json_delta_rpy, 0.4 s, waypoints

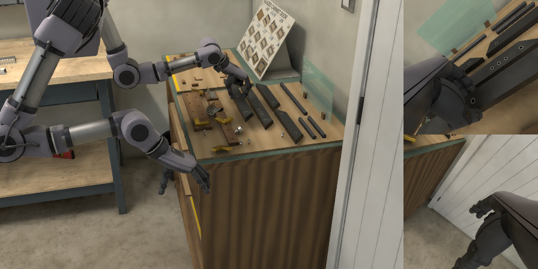R 257 -319 93, -1 -10 -100, 100 5 -2, 96, tips 15 -12 123, 26 105 124, 5 106 125, -16 106 122, -40 102 103. L 534 263 69, 0 0 -100, -100 -4 0, 29, tips 14 -24 124, 22 -68 126, 5 -68 125, -12 -42 56, -28 -39 51. Base. Camera 196 -1315 843, 10 86 -51, 99 -14 -4

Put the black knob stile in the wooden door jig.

{"right": {"position": {"x": -0.3, "y": 0.8, "z": -0.3}, "rotation": {"roll": 0.2, "pitch": -0.1, "yaw": 0.1}}, "left": {"position": {"x": -33.3, "y": 88.1, "z": 25.9}, "rotation": {"roll": -0.2, "pitch": -0.3, "yaw": -0.6}, "grip": 0.16, "thumb": {"thumb_x": 5.4, "thumb_y": -40.4, "thumb_z": -17.0}, "index": {"index_x": -2.0, "index_y": 22.9, "index_z": -8.0}, "middle": {"middle_x": 0.0, "middle_y": 19.9, "middle_z": -8.1}, "ring": {"ring_x": 0.1, "ring_y": 0.0, "ring_z": -0.1}, "little": {"little_x": 0.2, "little_y": -0.1, "little_z": -0.1}}, "base": {"forward": 0.3, "left": 0.2, "turn_left": 0.0}}
